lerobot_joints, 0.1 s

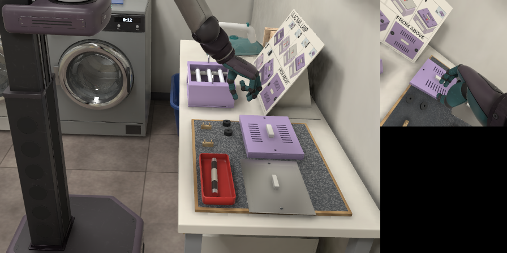R joints 48 63 33 105 16 -17 -57, 567 -130 141, 6 0 -100, 100 0 6, 24, tips 15 27 124, 24 67 125, 6 66 125, -9 40 66, -21 39 59. Torso joints 878. Base. Camera 369 -1260 685, 4 86 -50, 100 -1 5
{"j1.pos": 48.1, "j2.pos": 62.7, "j3.pos": 33.4, "j4.pos": 104.5, "j5.pos": 15.9, "j6.pos": -17.1, "j7.pos": -56.6, "grip.pos": 25, "thumb_x.pos": 15.0, "thumb_y.pos": 27.1, "thumb_z.pos": 124.2, "index_x.pos": 23.5, "index_y.pos": 66.5, "index_z.pos": 124.9, "middle_x.pos": 5.9, "middle_y.pos": 65.9, "middle_z.pos": 124.9, "ring_x.pos": -9.5, "ring_y.pos": 40.5, "ring_z.pos": 66.1, "little_x.pos": -20.9, "little_y.pos": 39.0, "little_z.pos": 59.5, "t1.pos": 877.6, "forward.pos": 0.0, "left.pos": 0.0, "turn_left.pos": 0.0}

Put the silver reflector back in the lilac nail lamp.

{"j1.pos": 51.8, "j2.pos": 67.6, "j3.pos": 30.8, "j4.pos": 91.4, "j5.pos": 12.0, "j6.pos": -5.7, "j7.pos": -58.3, "grip.pos": 25, "thumb_x.pos": 14.9, "thumb_y.pos": 27.1, "thumb_z.pos": 124.3, "index_x.pos": 23.5, "index_y.pos": 66.6, "index_z.pos": 124.9, "middle_x.pos": 5.9, "middle_y.pos": 66.2, "middle_z.pos": 125.2, "ring_x.pos": -9.5, "ring_y.pos": 40.6, "ring_z.pos": 65.7, "little_x.pos": -20.7, "little_y.pos": 39.1, "little_z.pos": 59.1, "t1.pos": 877.7, "forward.pos": -0.1, "left.pos": -0.1, "turn_left.pos": 0.0}
